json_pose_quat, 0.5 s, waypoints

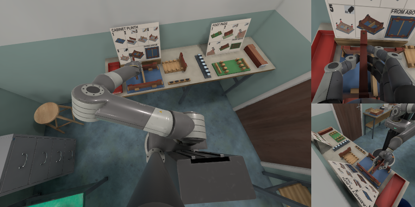R 655 298 175, 72 7 -69, 12 -99 2, 12, tips 0 -19 175, 30 16 178, 0 16 178, -30 16 178. Base. Camera -3 154 903, 37 -2 -93, -6 -100 0
{"arm": {"position": [0.655, 0.298, 0.175], "rotation": [0.013, -0.917, -0.058, -0.394], "gripper": 0.012, "thumb": [0.000, -0.019, 0.175], "index": [0.030, 0.016, 0.178], "middle": [0.000, 0.016, 0.178], "ring": [-0.030, 0.016, 0.178]}, "base": [0.000, 0.000, 0.000]}

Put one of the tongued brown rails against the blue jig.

{"arm": {"position": [0.636, 0.386, 0.160], "gripper": 0.000, "thumb": [0.000, 0.006, 0.163], "index": [0.030, 0.002, 0.173], "middle": [0.000, 0.004, 0.172], "ring": [-0.030, 0.002, 0.172]}}
